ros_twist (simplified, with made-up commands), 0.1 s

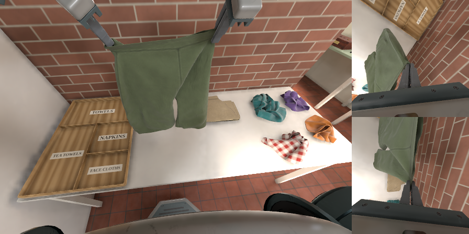R 575 -189 1411, 57 0 -82, 82 -1 57, 4. L 580 152 1411, 56 -11 -82, 66 66 36, 3. Base. Head -7 51. Camera 132 -9 1565, 63 -7 -78, -11 -99 0

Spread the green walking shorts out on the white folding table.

right_twist: {linear: {x: -0.003, y: 0.029, z: -0.002}, angular: {x: 0.01, y: 0.02, z: 0.06}}
right_gripper: {position: 0.006}
left_twist: {linear: {x: -0.003, y: -0.024, z: 0.002}, angular: {x: -0.12, y: 0.01, z: -0.06}}
left_gripper: {position: 0.003}
cmd_vel: {linear: {x: 0.000, y: 0.000}, angular: {z: 0.00}}
head: {pan: 0.00, tilt: 0.00}
